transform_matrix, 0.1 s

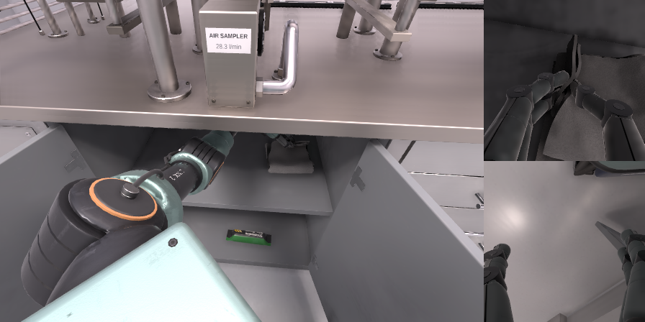R 328 -237 348, 0 0 -100, 0 100 0, 126, tips 0 -75 146, 12 74 147, -12 74 147. L 694 476 445, 59 -41 -69, -58 -82 -1, 0, tips 0 11 146, 12 -3 147, -12 -4 146. Head 50 44. Camera 105 64 1021, 46 55 -70, 76 -64 0
right matrix: -1.000 0.000 -0.002 0.328 0.000 1.000 -0.001 -0.237 0.002 -0.001 -1.000 0.348; gripper: 0.126; thumb: 0.000 -0.075 0.146; index: 0.012 0.074 0.147; middle: -0.012 0.074 0.147
left matrix: 0.561 -0.579 0.591 0.694 -0.406 -0.815 -0.413 0.476 0.721 -0.009 -0.693 0.445; gripper: 0.000; thumb: 0.000 0.011 0.146; index: 0.012 -0.003 0.147; middle: -0.012 -0.004 0.146
head: 0.870 0.769

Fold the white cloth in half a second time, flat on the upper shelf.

right matrix: -1.000 0.000 -0.001 0.328 0.000 1.000 0.000 -0.237 0.001 0.000 -1.000 0.348
left matrix: 0.564 -0.576 0.591 0.695 -0.410 -0.817 -0.406 0.477 0.717 -0.013 -0.697 0.444; thumb: 0.000 -0.015 0.132; index: 0.012 0.017 0.136; middle: -0.012 0.014 0.137
